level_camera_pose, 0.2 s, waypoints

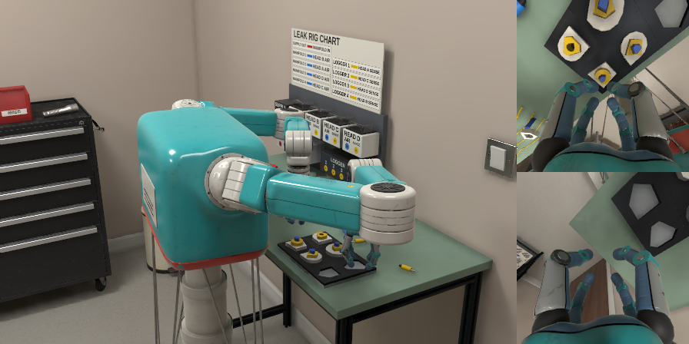R 227 652 1157, 0 100 0, 86 0 51, 41, tips 0 -28 123, 28 0 123, 0 27 123, -27 0 123. L 95 651 1387, 0 100 -1, 46 -1 -89, 21, tips 0 17 123, 17 0 123, 0 -17 123, -18 0 123. Base. Camera 752, -1 35 94, 100 2 0
R557663539500600500586500551041t500500500i500500500m500500500r500500500 L524663597500600499546499411021t500500500i500500500m500500500r500500500 B500500500

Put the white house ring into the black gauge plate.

L524662597500600500546500411021r499500500
